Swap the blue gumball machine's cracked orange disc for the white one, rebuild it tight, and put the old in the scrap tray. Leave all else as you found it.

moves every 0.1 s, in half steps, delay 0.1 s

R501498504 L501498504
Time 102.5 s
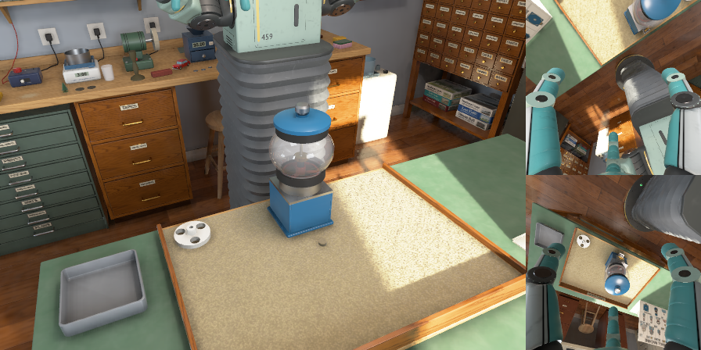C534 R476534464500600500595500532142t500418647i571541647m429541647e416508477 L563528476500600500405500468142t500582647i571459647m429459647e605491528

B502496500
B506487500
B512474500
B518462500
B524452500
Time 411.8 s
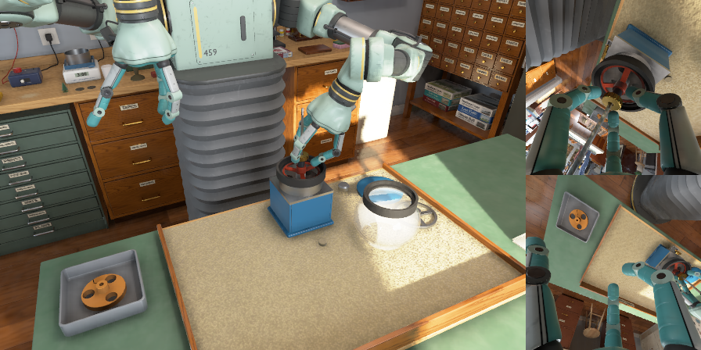C534 R454568400500600500593500537083t500399637i520512646m480511646e390523426 L520609433454589504588546490042t500529647i525486647m475486646e588574485

L498496513500382503500
L497496511500388503500
L497496508500418503500
L497496506500452503500
hold
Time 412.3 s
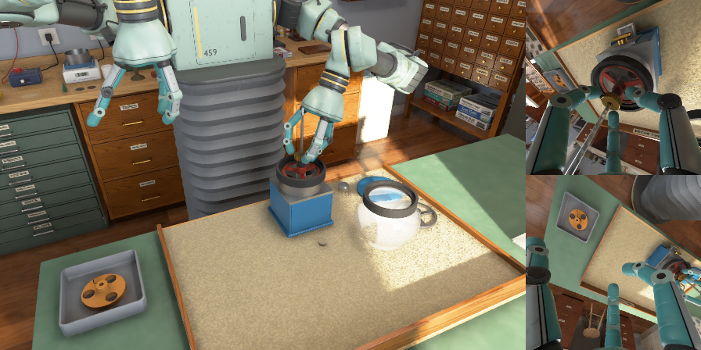C534 R454568400500600500593500537083t500399637i520512646m480511646e390523426 L520609434462588472571547553042t500529647i525486647m475486646e590585493

hold
L500498503500498500500
R500498503
hold
Lt500496500i496502500m503502500
L499498501t500488500i489506500m510506500
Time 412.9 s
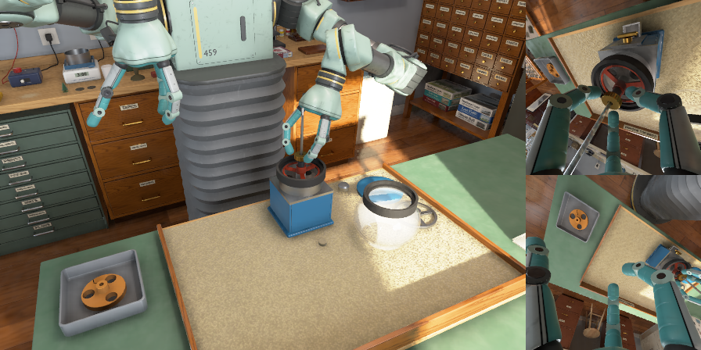C534 R454568400500600500593500537083t500399637i520512646m480511646e390523426 L520609434464588468565548559042t500529647i525486647m475486646e590586494

L499498501500502500500t500488500i489506500m510506500
Lt500489500i490506500m511506500
L499498501500510500500t500499498i495503496m504502497
L500498500501538499500t500494495i489506492m511505493
L501500496501570499500t500489493i482510488m517509489
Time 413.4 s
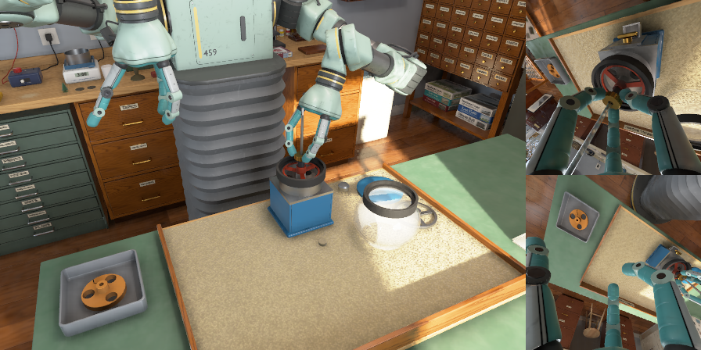C534 R454568400500600500593500537083t500399637i520512646m480511646e390523426 L520609434464588469566548558026t500519648i519489649m481490648e590585493

L503498494500596500500t500490495i485509492m516507492
L504496493499610501500t500490495i484509491m517507491
L502496493499614501500
L502496493499616501500
L500496492499616501500
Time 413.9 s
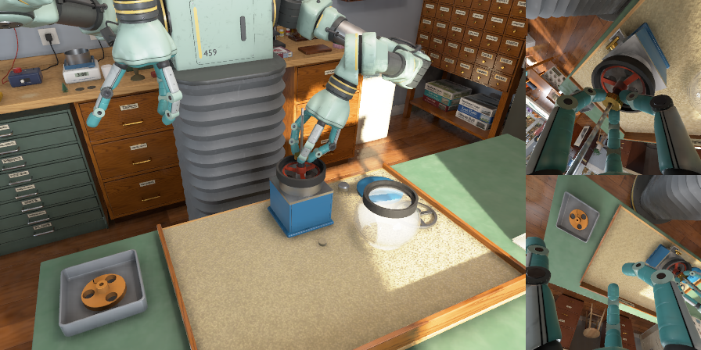C534 R454568400500600500593500537083t500399637i520512646m480511646e390523426 L520610433454588494587547513024t500518645i518490646m481491646e589579489

L497494491499616501500
L496494493499616501500
L494494494497616500500
L493494496497616500500
L492494494497618500500
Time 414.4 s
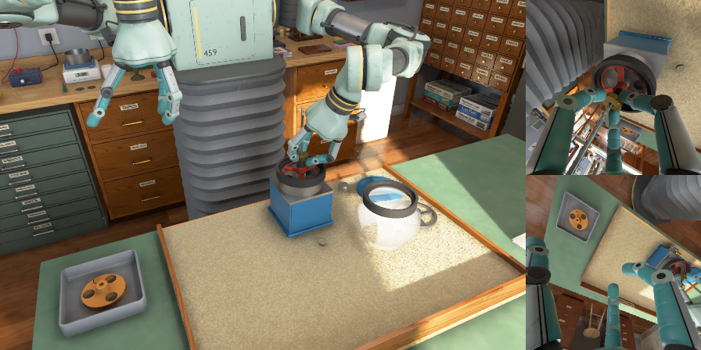C534 R454568400500600500593500537083t500399637i520512646m480511646e390523426 L520610432462588528571548448024t500519645i518490646m481491645e580564475

L492496497500618500500
L490496498500618500500
L490496498500616500500
L490494501499616501500
L489494503499616501500
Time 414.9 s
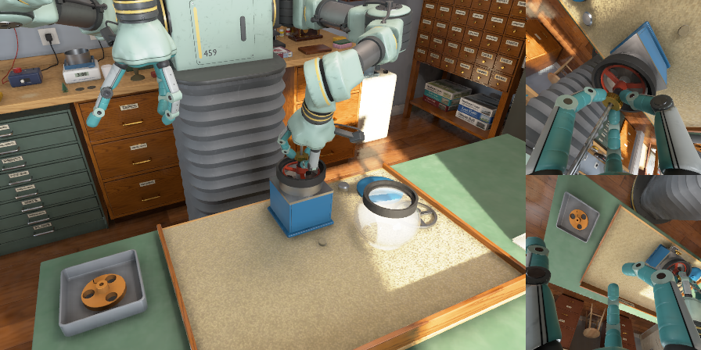C534 R454568400500600500593500537083t500399637i520512646m480511646e390523426 L519610432492588547514547413024t500519645i518490646m482491645e564549462

L489496505499618501500e427450473
L489496505500618500500e437456481
L490496507500618500500m517505492e452462488
L490496510500616500500e463460494
L491494511500616500500e477460500
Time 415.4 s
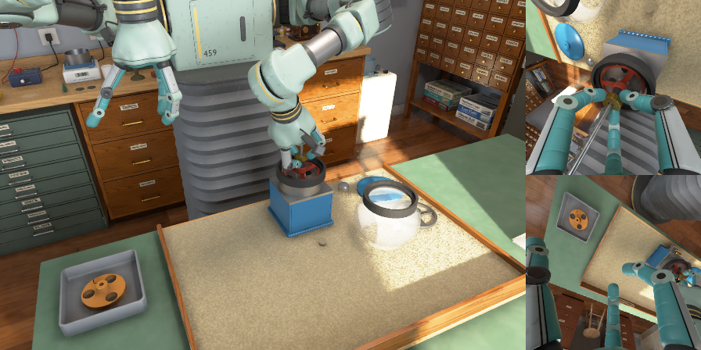C534 R454568400500600500593500537083t500399637i520512646m480511646e390523426 L518610432527588539449547428024t500519645i518490646m482491645e551539457

L493496513499618501500e486458503
L494494514499618501500t500492497i486506494m514504494e496458507
L496496515500616500500t500493497i488505495m512504495e504460510
L497496514500616500500t500492497i486506494m514505494
L500496514500616500500t500494497i488505494m512503495
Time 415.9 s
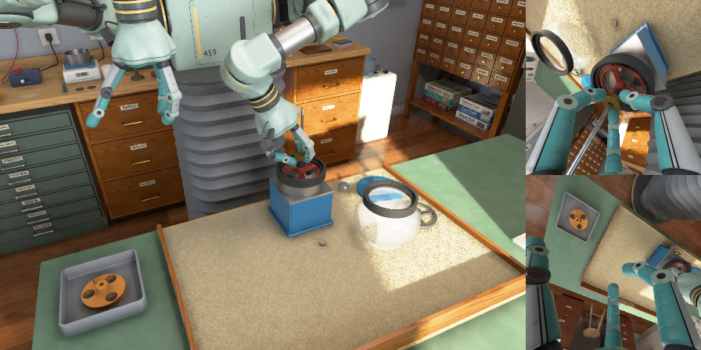C534 R454568400500600500593500537083t500399637i520512646m480511646e390523426 L517610433546588508413547484024t500519645i518490646m482490646e548531458

L503496514500616500500
L503496514500616500500t500494497i487507494m513504494
L504496513500614500500
L505496511501614501500i488506494e571480539
L508496511501614501500t500492496i486507493m515505493e585484548
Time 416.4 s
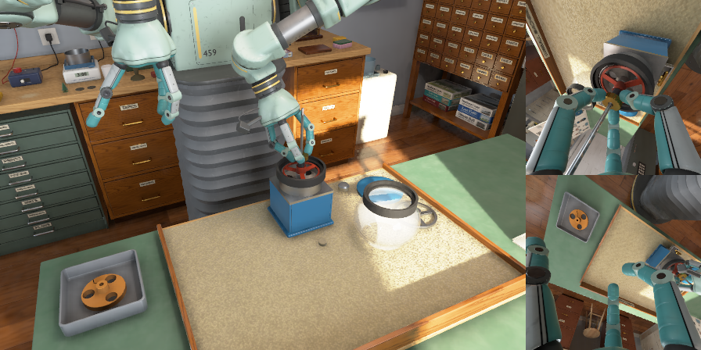C534 R454568400501600500593499537083t500399637i520512646m480511646e390523426 L518610434539588473427547550024t500519645i518490646m481490646e555524462

L510496510500616500500t500491496i484508492m517506492e595494555
L508496509500616500500t500492496i486507493m515505493
L510496507500616500500t500494497i488506494m513503494
L510496504500610500500
L507496504499582501500t500494498i489505495m513503495
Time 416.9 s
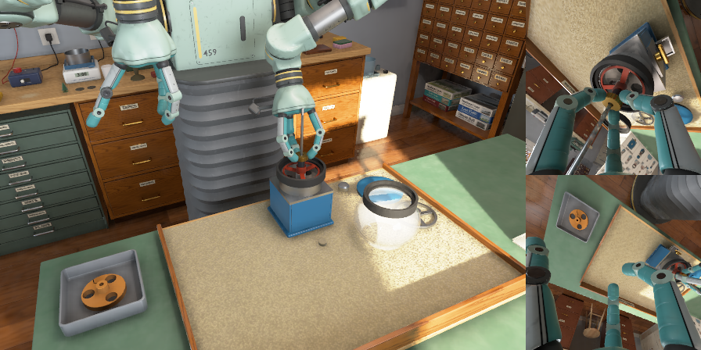C534 R454568400501600500593500537083t500399637i520512646m480511646e390523426 L518610434509588454483547587024t500519645i518490646m481490646e572521472

hold
hold
hold
hold
hold
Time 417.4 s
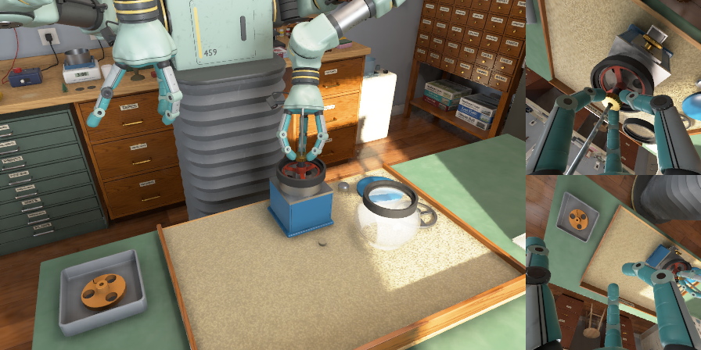C534 R454568400500600500593500537083t500399637i520512646m480511646e390523426 L519610434492588453514547587025t500519645i518490646m481490646e581522480

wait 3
L500498503
hold
hold
Lt500496498i491503496m510503496
L499496501500494500500t500499499i497501499m503501499
L497496503501466499500t500501500i501500500m499500500
L493496501501434499500t500502500i502499500m498499500
L490498501500406500500t500503500i502498500m497498500
L489498500499392499500t500504500i503497500m496498500
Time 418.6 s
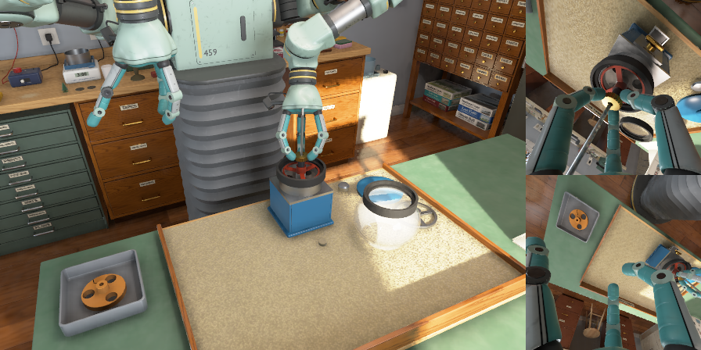C534 R454568400500600500593500537083t500399637i520512646m480511646e390523426 L519610434498588453502547588028t500520645i520490646m480489646e578522477

L489498500499388499500t500507501i504497500m495497500
L490498498499388499500m497498500
L490498498500388500500t500504501i503498500
L493498498500388500500t500502500
L494496497500388500500
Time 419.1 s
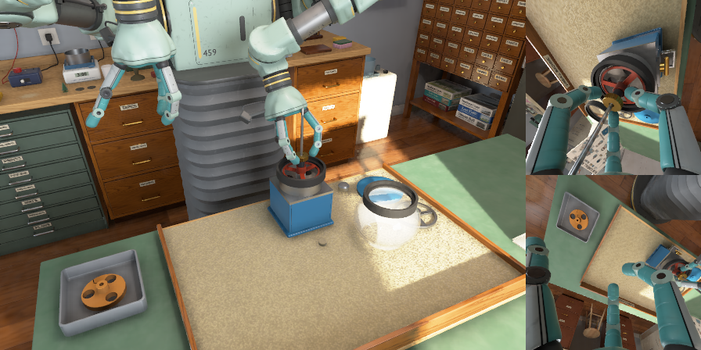C534 R454568400500600500593500537083t500399637i520512646m480511646e390523426 L518610433530588464443547568040t500528646i524486646m475486646e560523465

L496496496500388500500t500501500
L497498494500388500500
L499498493500388500500
L500498494500390500500
L502498493499390499500
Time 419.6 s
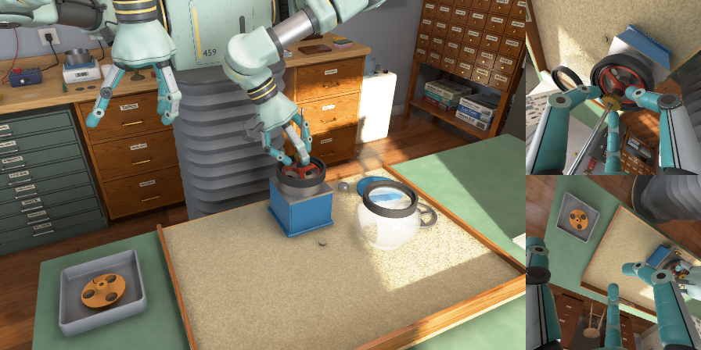C534 R454568400500600500593500537083t500399637i520512646m480511646e390523426 L517610433546589495412547510042t500529646i525485646m475486646e550528459

L503498494499390499500e490546487
L504498493500388500500
L506498494500388500500
L509498494500388500500
L510498496500388500500
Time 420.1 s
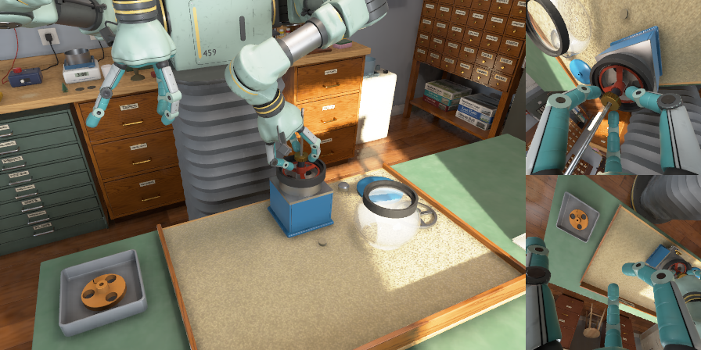C534 R454568400500600500593500537083t500399637i520512646m480511646e390523426 L517610432538588528429547448042t500529646i525485646m475486646e549536457

L511498497500390500500
L510498499500390500500
L511498500500390500500
L513498502500388500500e569560528
Re506502497 L513498504500388500500e577568537
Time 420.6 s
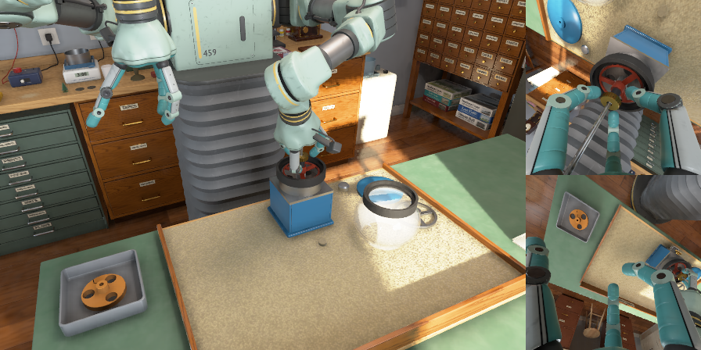C534 R454568400500600500593500537083t500399637i520512646m480511646e390523426 L518610431509588546483547413042t500529646i525485646m475486646e556544459

L513498507500388500500
L513496507500388500500
L511496509501386501500
L510496510501386501500
L508496511501386501500
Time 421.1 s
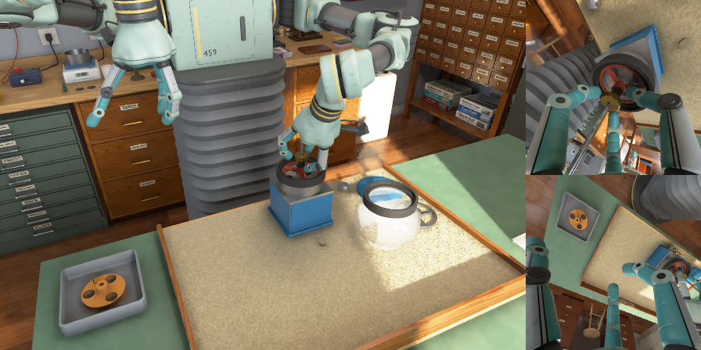C534 R454568400500600500593500537083t500399637i520512646m480511646e390523426 L519610431475589539547546425042t500529646i525485646m475486646e573557468

L508496511500388500500
L507496513500388500500
L505496511501392501500
L501496510501420501500
L500496506501452501500
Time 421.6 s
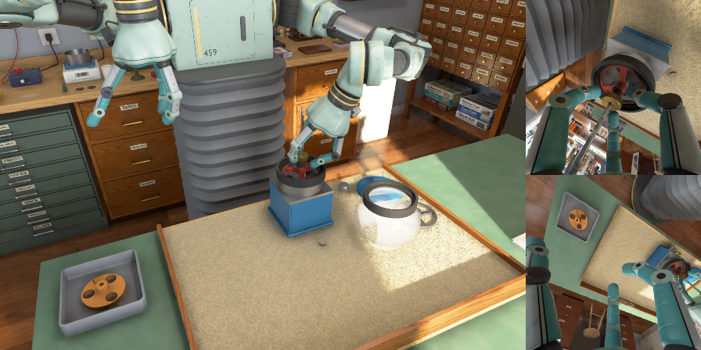C534 R454568400500600500593500537083t500399637i520512646m480511646e390523426 L520610432455589512585546476042t500529646i525485646m475486646e586572482

hold
hold
hold
L500498503
Lt500496500i497502500m503501500
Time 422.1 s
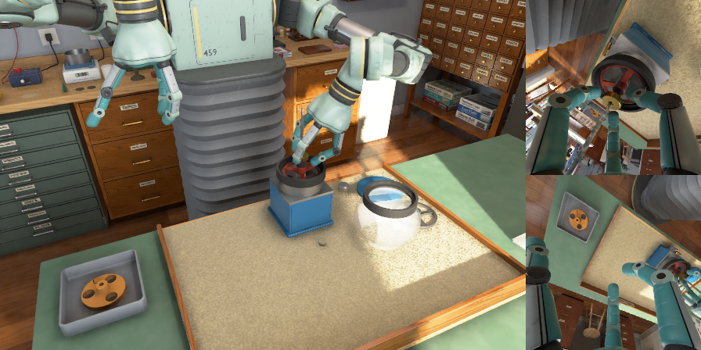C534 R454568400500600500593500537083t500399637i520512646m480511646e390523426 L520609432453588503588547495042t500529646i525485646m475486646e588575486

Lt500489500i490506500m509505500
L500500503500502500500t500489500
Lt500488500i490506500m509505500
L499500501500508500500t500500499i499501499m501500500
L499498499500536500500t500496497i492504495m507504496
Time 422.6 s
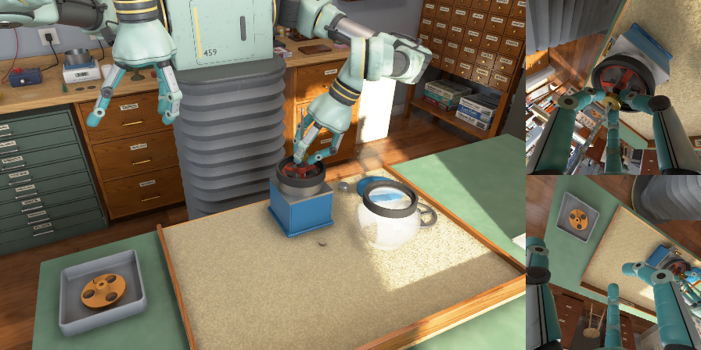C534 R454568400500600500593500537083t500399637i520512646m480511646e390523426 L520610432453588503588547494025t500518648i519489648m481489647e588575486

L497498497500568500500t500491494i485508491m514508492
L497498494500594500500t500487494i482510490m518510490
L496496493499606501500
L494494491499610501500
L493494493499612501500m517508491
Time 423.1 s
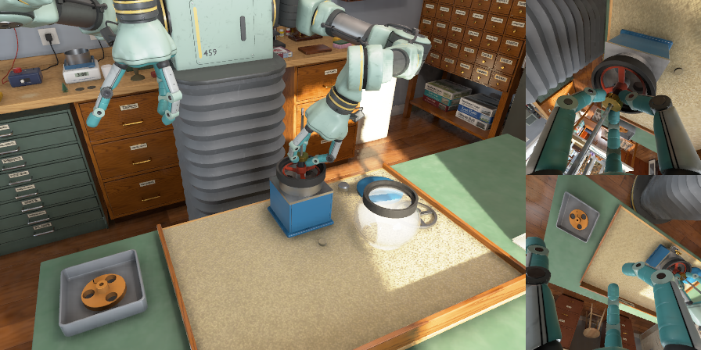C534 R454568400500600500593500537083t500399637i520512646m480511646e390523426 L519610432460588525575547454023t500518645i517490646m482490646e583568478

L493494493497612500500
L492494494497614500500t500489495
L490494496499614499500
L490494498499614499500e406438446
L489494500499612499500
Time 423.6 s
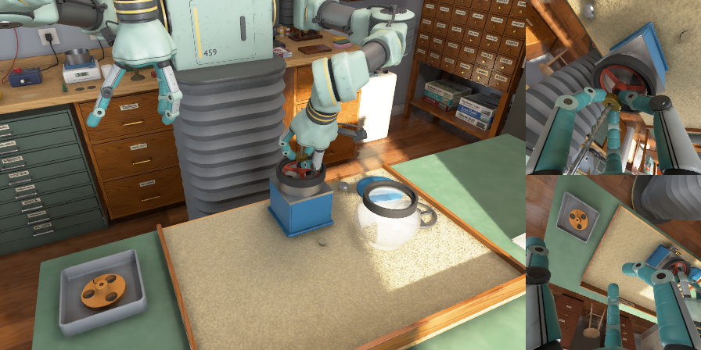C534 R454568400500600500593500537083t500399637i520512646m480511646e390523426 L519610432487588546523547415023t500517645i518490646m482490646e568553464

L489494503500612500500
L489494503500614500500
L489494505500614500500
L489494505499614501500m518507491
L489494508499614501500
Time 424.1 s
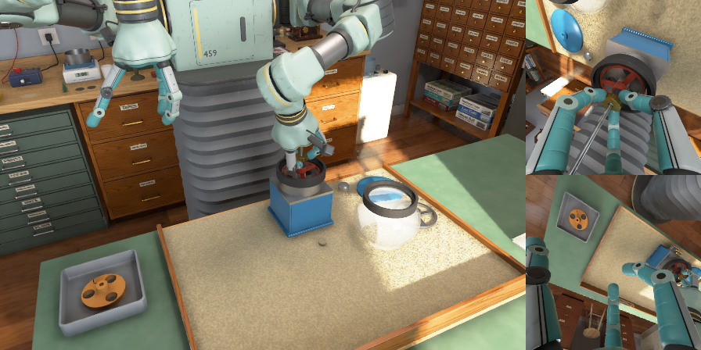C534 R454568400500600500593500537083t500399637i520512646m480511646e390524426 L518610432522588542460547422023t500517645i518490646m482490646e553542458

L490494510499614501500
L490494510500614500500
L491494511500614500500e489464503
L494496511500614500500
L496494513499614501500
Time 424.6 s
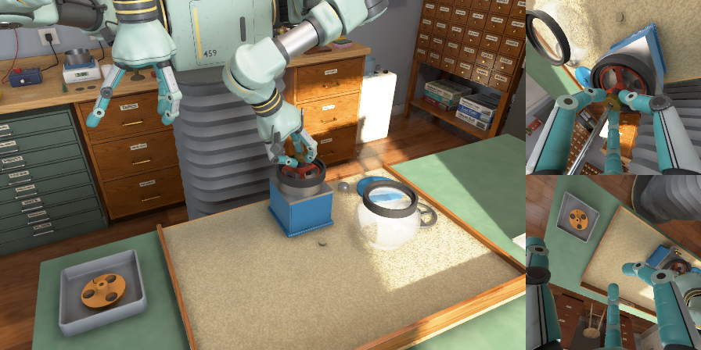C534 R454568400500600500593500537083t500399637i520512646m480511646e390524426 L518610432545588516417548470023t500517645i518490646m482490646e548533457

L496494513499614501500
L498494513499614501500
L500496514500612500500
L501496513501612501500
L504496513501612501500i483508492m520506491e563478534
